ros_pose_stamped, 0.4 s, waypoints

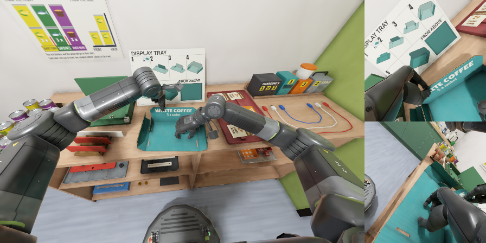R 436 -48 18, 11 1 -99, 6 100 1, 18, tips 15 24 124, 15 70 125, 7 43 74, -10 40 66, -21 39 59. L 565 48 94, -3 0 -100, -99 10 3, 0, tips 15 -40 123, 17 -51 125, 6 -45 62, -10 -43 56, -22 -42 51. Base. Head -5 44. Camera 107 -7 496, 67 -6 -74, -9 -100 1
right_pose: {position: {x: 0.4360, y: -0.0477, z: 0.0180}, orientation: {x: 0.031, y: 0.998, z: 0.004, w: 0.053}}
right_gripper: {position: 0.0179}
right_thumb: {thumb_x: 0.0147, thumb_y: 0.0237, thumb_z: 0.1242}
right_index: {index_x: 0.0148, index_y: 0.0700, index_z: 0.1254}
right_middle: {middle_x: 0.0066, middle_y: 0.0432, middle_z: 0.0743}
right_ring: {ring_x: -0.0098, ring_y: 0.0399, ring_z: 0.0663}
right_little: {little_x: -0.0213, little_y: 0.0385, little_z: 0.0592}
left_pose: {position: {x: 0.5652, y: 0.0479, z: 0.0936}, orientation: {x: 0.671, y: -0.741, z: -0.009, w: 0.011}}
left_gripper: {position: 0.0000}
left_thumb: {thumb_x: 0.0148, thumb_y: -0.0395, thumb_z: 0.1234}
left_index: {index_x: 0.0167, index_y: -0.0507, index_z: 0.1254}
left_middle: {middle_x: 0.0065, middle_y: -0.0452, middle_z: 0.0623}
left_ring: {ring_x: -0.0100, ring_y: -0.0426, ring_z: 0.0558}
left_little: {little_x: -0.0219, little_y: -0.0417, little_z: 0.0507}
base: {forward: 0.0000, left: 0.0000, turn_left: 0.000}
head: {pan: -0.086, tilt: 0.767}

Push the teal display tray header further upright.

right_pose: {position: {x: 0.4338, y: -0.0598, z: 0.0318}, orientation: {x: 0.032, y: 0.998, z: 0.007, w: 0.050}}
right_gripper: {position: 0.0187}
right_thumb: {thumb_x: 0.0155, thumb_y: 0.0232, thumb_z: 0.1248}
right_index: {index_x: 0.0146, index_y: 0.0701, index_z: 0.1255}
right_middle: {middle_x: 0.0065, middle_y: 0.0432, middle_z: 0.0744}
right_ring: {ring_x: -0.0099, ring_y: 0.0398, ring_z: 0.0662}
right_little: {little_x: -0.0206, little_y: 0.0387, little_z: 0.0588}
left_pose: {position: {x: 0.5644, y: 0.0471, z: 0.0851}, orientation: {x: 0.670, y: -0.742, z: -0.015, w: 0.014}}
left_thumb: {thumb_x: 0.0191, thumb_y: -0.0684, thumb_z: 0.1086}
left_index: {index_x: 0.0238, index_y: -0.0195, index_z: 0.1077}
left_middle: {middle_x: 0.0065, middle_y: -0.0444, middle_z: 0.0628}
left_ring: {ring_x: -0.0101, ring_y: -0.0428, ring_z: 0.0555}
left_little: {little_x: -0.0215, little_y: -0.0417, little_z: 0.0507}
